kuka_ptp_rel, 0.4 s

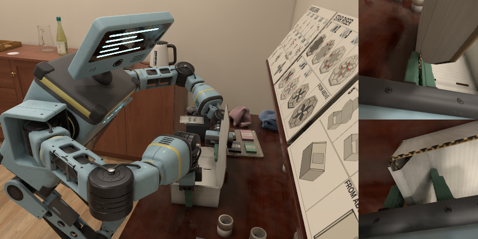R joints 126 36 -95 111 83 -83 -111, 502 -132 24, 10 2 -99, -11 99 0, 43. L joints 131 43 -120 93 3 34 -103, 573 81 59, 9 -93 -37, -99 -11 3, 2. Torso joints 279. Base. Camera 609 -874 669, -18 88 -43, 98 22 4

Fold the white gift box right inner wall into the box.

R: PTP_REL {A1 0.00, A2 0.17, A3 -0.10, A4 -0.01, A5 -0.28, A6 -0.15, A7 0.24}
R: GRIP(0.1)
L: PTP_REL {A1 -0.02, A2 0.05, A3 0.00, A4 -0.02, A5 -0.01, A6 0.07, A7 -0.02}
L: GRIP(0.0)
